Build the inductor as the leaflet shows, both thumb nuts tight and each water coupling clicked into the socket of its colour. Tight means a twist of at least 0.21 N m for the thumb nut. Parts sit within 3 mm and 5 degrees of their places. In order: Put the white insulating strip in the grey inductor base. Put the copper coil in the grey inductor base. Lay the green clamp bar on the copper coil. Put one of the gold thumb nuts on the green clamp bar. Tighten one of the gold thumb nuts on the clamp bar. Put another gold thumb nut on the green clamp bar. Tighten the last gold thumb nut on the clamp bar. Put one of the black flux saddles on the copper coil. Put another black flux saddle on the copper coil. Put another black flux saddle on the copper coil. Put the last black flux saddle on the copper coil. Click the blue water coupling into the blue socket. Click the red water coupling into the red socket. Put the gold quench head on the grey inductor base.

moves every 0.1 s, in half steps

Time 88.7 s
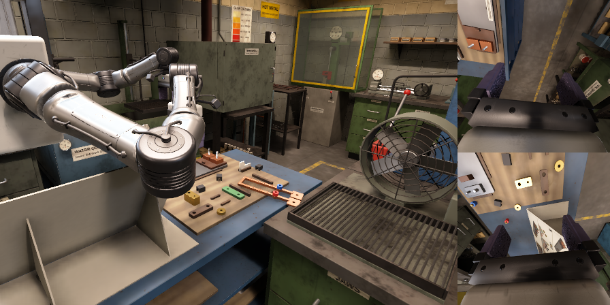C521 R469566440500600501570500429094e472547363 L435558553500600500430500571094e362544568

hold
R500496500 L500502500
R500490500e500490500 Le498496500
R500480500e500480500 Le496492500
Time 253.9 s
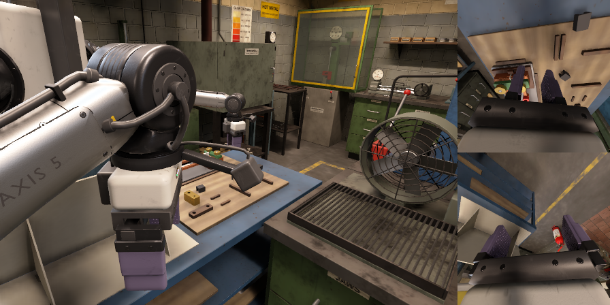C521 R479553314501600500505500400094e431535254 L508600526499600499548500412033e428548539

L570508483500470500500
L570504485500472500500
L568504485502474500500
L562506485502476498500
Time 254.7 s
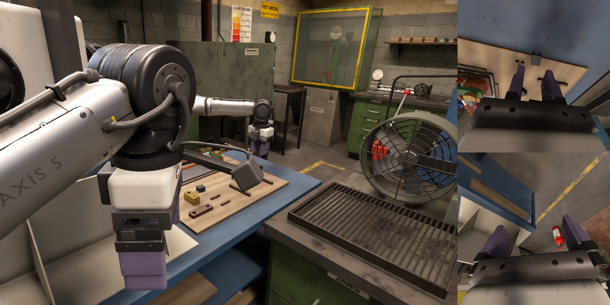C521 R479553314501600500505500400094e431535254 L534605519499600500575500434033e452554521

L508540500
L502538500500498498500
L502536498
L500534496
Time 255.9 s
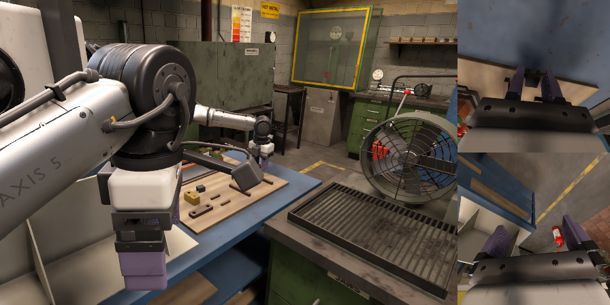C521 R479553314501600500505500400094e431535254 L535620519500600500577500436033e454559516

hold
hold
L500500502500500500494
L498500504
hold
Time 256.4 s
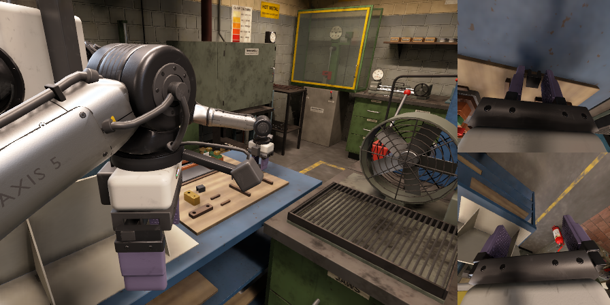C521 R479553314501600500505500400094e431535254 L534620519500600500577500436028e454559516

hold
L500500500500500500494
hold
L500500500500500500494
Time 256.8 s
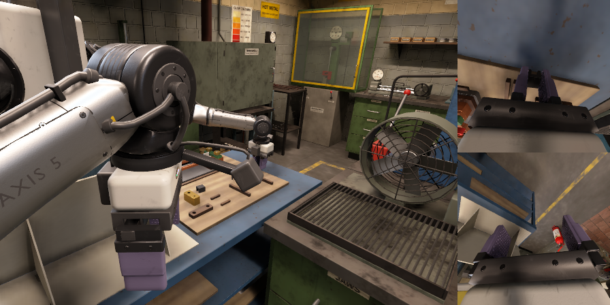C521 R479553314501600500505500400094e431535254 L534620519500600500577500436022e454559516

hold
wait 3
L500496500
L500488502
L500478502
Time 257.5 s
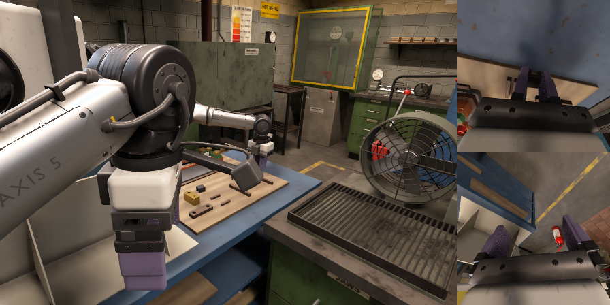C521 R479553314501600500505500400094e431535254 L534619520500600500577500436021e454559516

L500470502
L500458500
L502446500
L498442500
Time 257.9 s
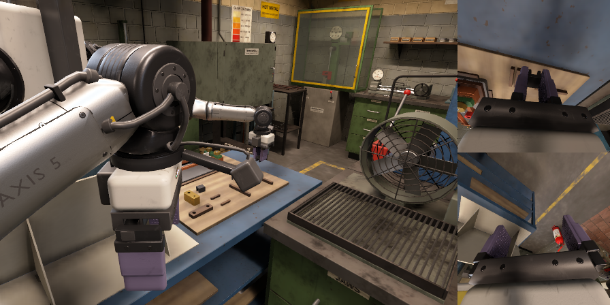C521 R479553314501600500505500400094e431535254 L534609519500600500577500436021e453556519

L488444502
L476450500
L464460496498502502500
L450474493
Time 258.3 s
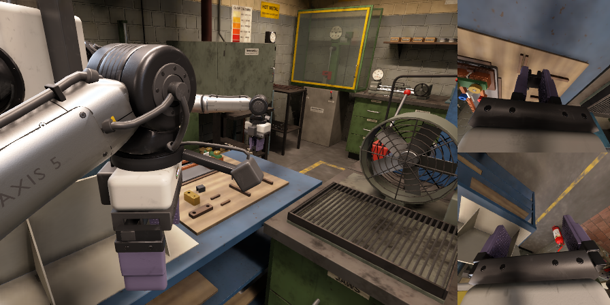C521 R479553314501600500505500400094e431535254 L528599519500600500576500435021e448553525

L436488493500502500500
L422498495500504500500
L414500495
L410500493498504502500
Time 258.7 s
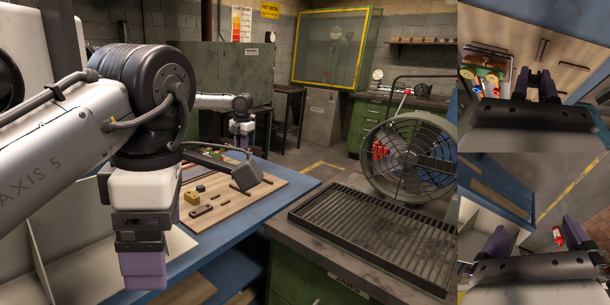C521 R479553314501600500505500400094e431535254 L511598518500600500575500434021e433552535

L410500491498504502500e423470543
L408502491500504500500
L408500495500504500500
L408500497498504502500
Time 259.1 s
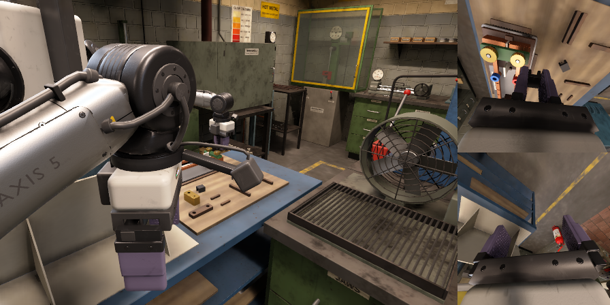C521 R479553314501600500505500400094e430535254 L491597516500600500573500431021e417544544

L410500497498504502500
L412500493
L416502491500502500500
L426502493500504500500
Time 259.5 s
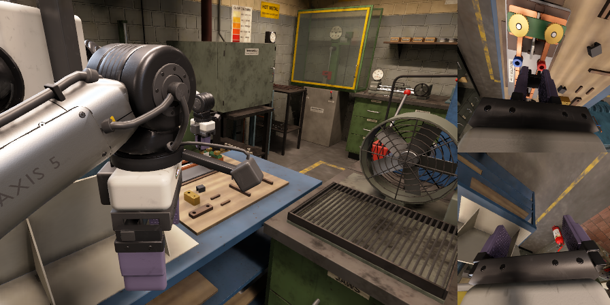C521 R479553314501600500505500400094e430535254 L472598515500600500571500430021e404530550

L438500493
L448502495
L458508498
L472518498498502500500
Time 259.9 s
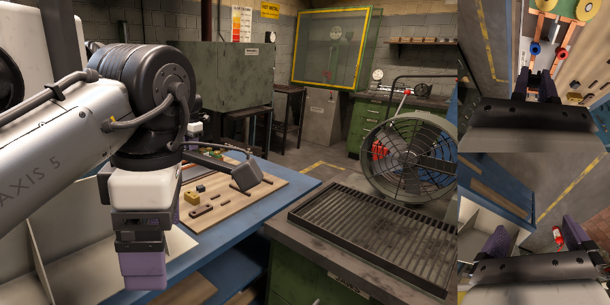C521 R479553314501600500505500400094e430535254 L462599514500600500570500429021e398518551

L484524498
L494526500
L498524502
L500520502
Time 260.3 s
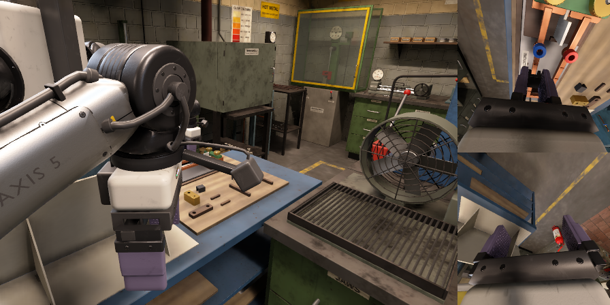C521 R479553314501600500505500400094e430535254 L461604514500600499570499428021e398520551

L500514502
hold
hold
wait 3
L502502500
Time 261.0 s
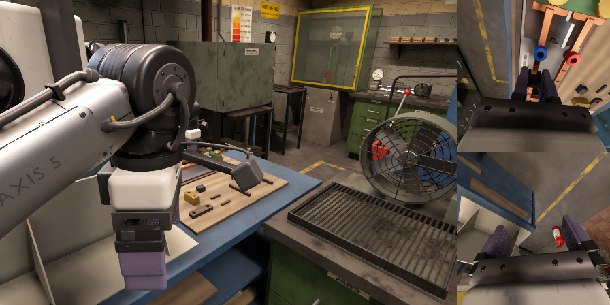C521 R479553314501600500505500400094e431535254 L461606514500600499570500428021e398521551

L502504500
L502508498
L502510498
L502512498
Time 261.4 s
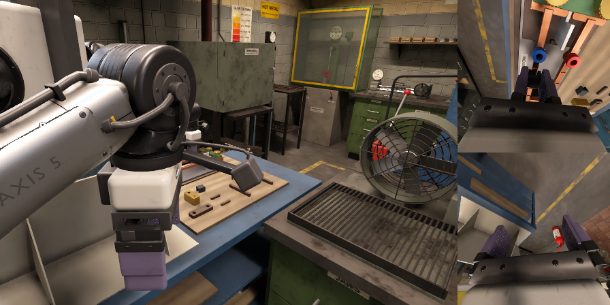C521 R479553314501600500505500400094e431535254 L461607514500600499570500428021e399523551

L500512500
L500510500
L500510500
L500508500
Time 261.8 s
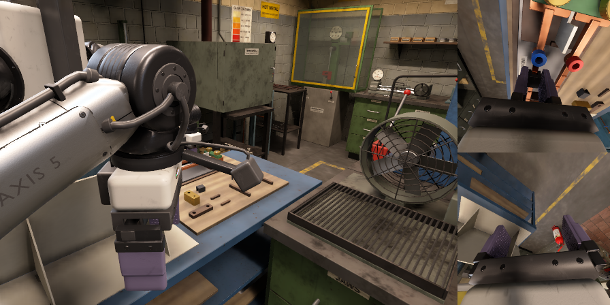C521 R479553314501600500505500400094e431535254 L461610514500600499570500428021e399525551

L500506500
L500504500
hold
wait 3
L500500500500500500515
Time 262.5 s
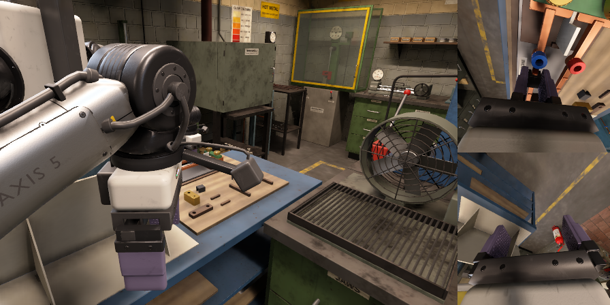C521 R479553314501600500505500400094e430535254 L461611514500600499570500428021e399525551

L500500500502500500508
hold
hold
hold
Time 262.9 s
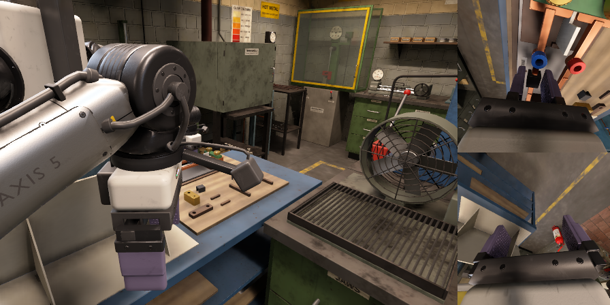C521 R479553314501600500505500400094e430535254 L461611514500600500570500428030e399526551

hold
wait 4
L500496500
L500490500
L502478502
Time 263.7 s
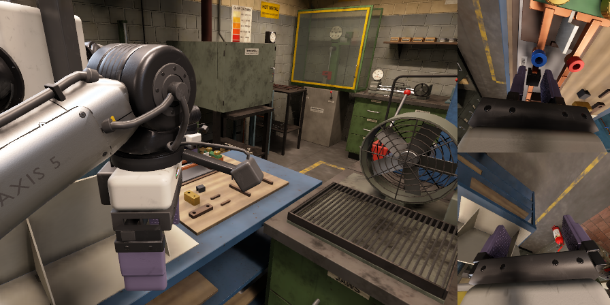C521 R479553314501600500505500400094e430535254 L461609514500600500570500428029e399525551

L504468502500500500504
L504464500498498500500
L506466498498496500500
L514476494500492502500
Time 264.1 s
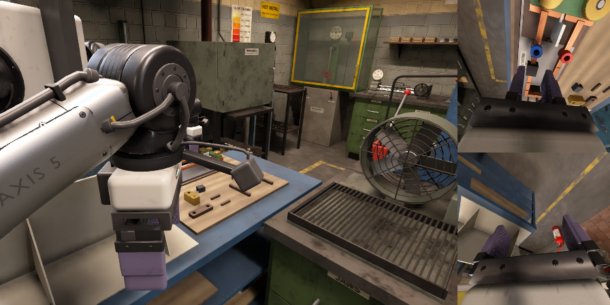C521 R479553314501600500505500400094e430535254 L462602514500600500571500430034e399520551

L524486490500488502500
L534496486500484500500
L538502486500482500500
L546504483500478500500
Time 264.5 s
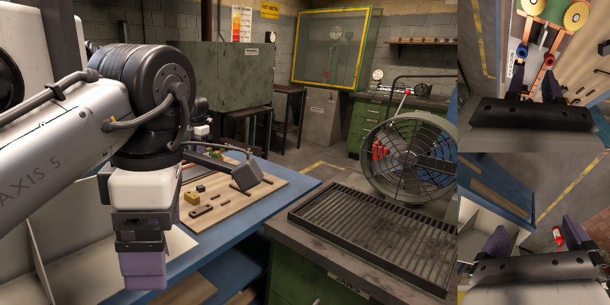C521 R479553314501600500505500400094e431535254 L470601511499600499580500440033e402528550

L552506479500474500500
L558508477500472500500
L562508477502470500500
L560506477502470500500
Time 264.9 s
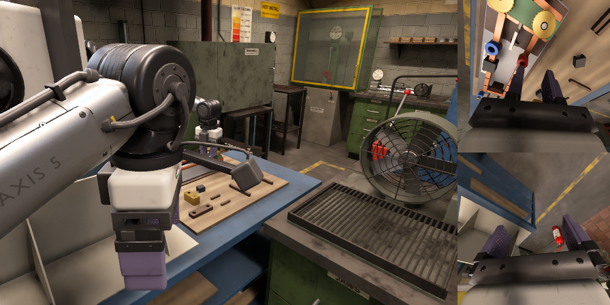C521 R479553314501600500505500400094e431535254 L483603506499600500591501458033e411543545

L558502475500470498500
L558502475500470498500
L560502475500472500500
L556502477500472500500
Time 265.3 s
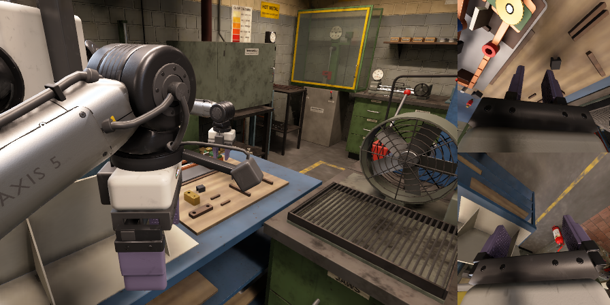C521 R479553314501600500505500400094e431535254 L495603500499600499598500479033e422554538

L550504481502474500500
L542506484502476500500
L538508486500480500500
L532516490500486498500
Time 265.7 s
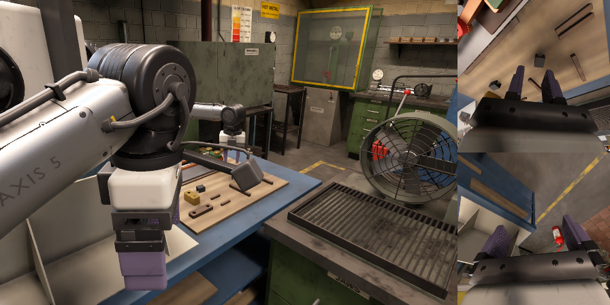C521 R479553314501600500505500400094e431535254 L504605497499600500600501496033e430559532

L524526492500490498500
L512534496500492500500
L504538498
L500536500
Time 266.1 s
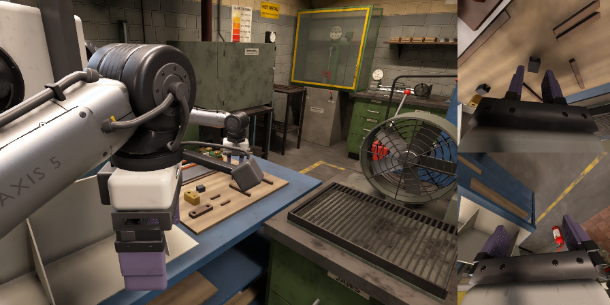C521 R479553314501600500505500400094e431535254 L507612496499600500600501501033e432563529

L500534498
L502532498
L502530498
L500524500
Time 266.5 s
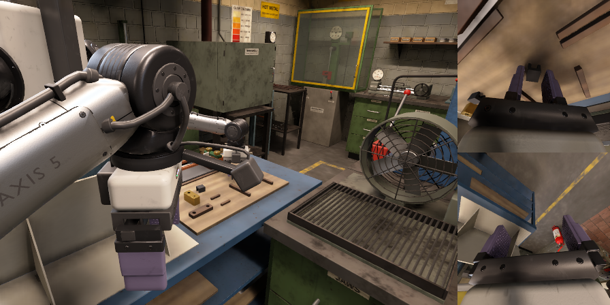C521 R479553314501600500505500400094e431535254 L507619496499600500600501501033e432565527

L500516500
L500506500
hold
hold
hold
hold
L500500500500500500494
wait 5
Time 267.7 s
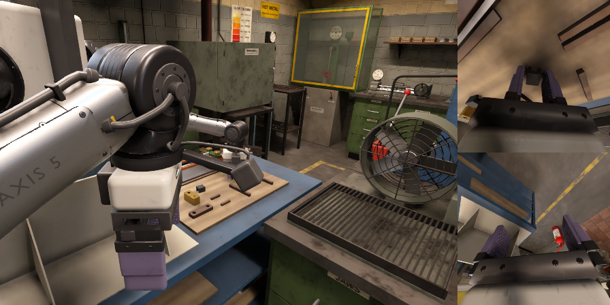C521 R479553314501600500505500400094e430535254 L507620496500600500600500501033e432566526

hold
hold
L500500500500500500494
hold
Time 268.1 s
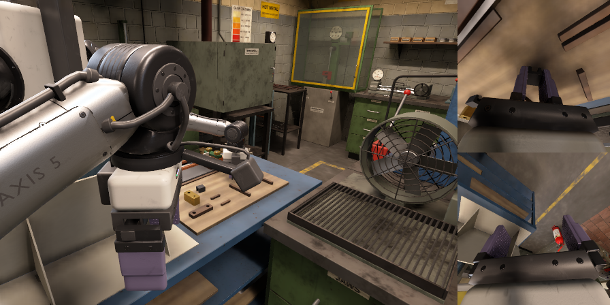C521 R479553314501600500505500400094e430535254 L507620496500600500600500501022e432566526

L500500500500500500494
hold
hold
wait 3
L502496500
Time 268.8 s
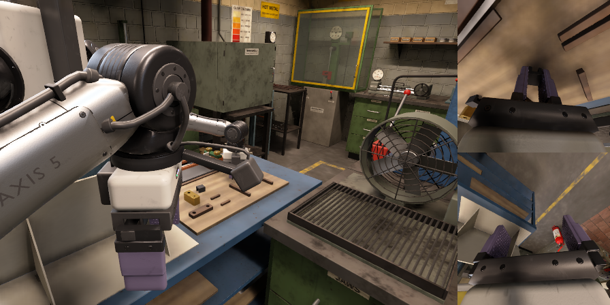C521 R479553314501600500505500400094e430535254 L507620496500600500600500501021e432566526

L502490502
L502480502
L500472502
L500460500
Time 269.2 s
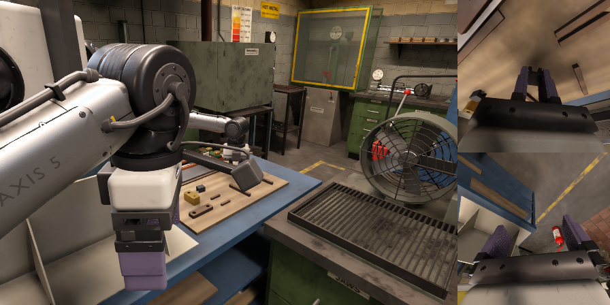C521 R479553314501600500505500400094e430535254 L507615496500600500600500501021e432565527

L500448500
L498440500500502500500
L492440500500504500500
L484452502500508500500
